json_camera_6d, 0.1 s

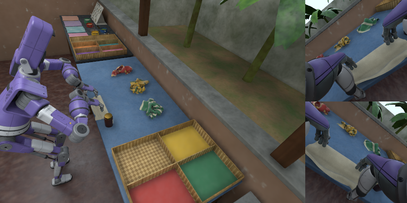R -451 67 1318, -10 74 66, 88 -24 40, 76, tips 15 2 124, 21 92 126, 4 92 125, -13 93 122. L -525 -35 1423, -10 74 67, -89 24 -40, 76, tips 15 -1 124, 21 -92 126, 4 -92 125, -13 -93 122. Base. Camera 1025, 11 -74 -66
{"right": {"position": [-0.451, 0.067, 1.318], "rotation": [-0.455, -0.627, 0.632, 0.885, -0.240, 0.399], "gripper": 0.076, "thumb": [0.015, 0.002, 0.124], "index": [0.021, 0.092, 0.126], "middle": [0.004, 0.092, 0.125], "ring": [-0.013, 0.093, 0.122]}, "left": {"position": [-0.525, -0.035, 1.423], "rotation": [0.450, 0.630, -0.633, -0.887, 0.236, -0.396], "gripper": 0.076, "thumb": [0.015, -0.001, 0.124], "index": [0.021, -0.092, 0.126], "middle": [0.004, -0.092, 0.125], "ring": [-0.013, -0.093, 0.122]}, "base": [0.000, 0.000, 0.000]}

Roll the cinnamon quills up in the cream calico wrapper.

{"right": {"position": [-0.449, 0.073, 1.326], "rotation": [-0.455, -0.629, 0.631, 0.888, -0.272, 0.370], "gripper": 0.077, "thumb": [0.015, 0.002, 0.124], "index": [0.021, 0.093, 0.126], "middle": [0.004, 0.093, 0.125], "ring": [-0.012, 0.093, 0.122]}, "left": {"position": [-0.523, -0.030, 1.430], "rotation": [0.451, 0.626, -0.637, -0.891, 0.269, -0.366], "gripper": 0.076, "thumb": [0.015, -0.002, 0.124], "index": [0.021, -0.092, 0.126], "middle": [0.004, -0.093, 0.125], "ring": [-0.013, -0.093, 0.122]}, "base": [0.000, 0.000, 0.000]}
